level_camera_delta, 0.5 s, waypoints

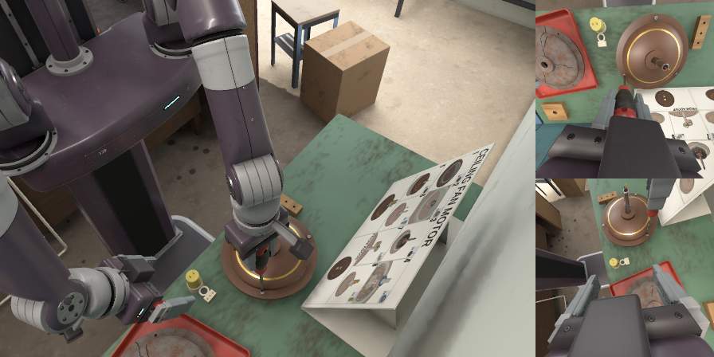R -174 660 272, 39 82 42, 73 0 -68, 94. L -17 658 326, 0 100 0, 78 0 63, 33. Base. Camera 865, 0 80 60, 100 0 0

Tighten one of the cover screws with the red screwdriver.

R500500500500500500500 L498499497500427500490 B500500500
